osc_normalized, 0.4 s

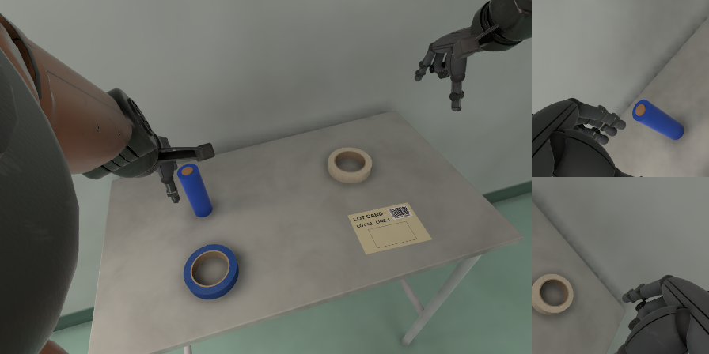R 584 -157 303, 0 0 -100, 100 0 0, 61, tips 13 -11 103, 13 89 104, 5 37 62, -9 34 56. L 590 306 245, 3 0 -100, -100 -4 -3, 62, tips 13 -4 105, 18 -77 106, 3 -81 105, -10 -79 102. Camera 206 206 599, 69 -10 -72, -25 -96 -10

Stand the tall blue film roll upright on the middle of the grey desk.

[0.000, 0.000, 0.000, 0.000, 0.000, 0.000, -0.51, 0.000, 0.000, 0.000, 0.000, 0.000, 0.000, 0.000, 0.000, 0.000, 0.000, 0.000, 0.000, 0.499, -0.058, -0.279, 0.002, -0.081, 0.094, -0.26, -0.005, 0.121, -0.002, 0.000, -0.053, -0.008, 0.000, -0.015, -0.006, 0.000, 0.000, 0.000]
